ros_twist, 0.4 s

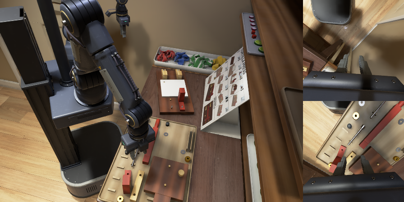R 153 -526 888, 0 0 -100, 99 14 0, 40. L 361 299 936, 0 -1 -100, 0 100 -1, 30. Base. Camera 1 -945 1601, 30 65 -70, 92 -39 3

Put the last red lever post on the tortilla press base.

right_twist: {linear: {x: -0.145, y: -0.113, z: -0.039}, angular: {x: 0.00, y: 0.00, z: -1.10}}
right_gripper: {position: 0.040}
left_twist: {linear: {x: -0.001, y: -0.001, z: 0.000}, angular: {x: 0.00, y: 0.00, z: 0.00}}
left_gripper: {position: 0.030}
cmd_vel: {linear: {x: 0.000, y: 0.000}, angular: {z: 0.000}}
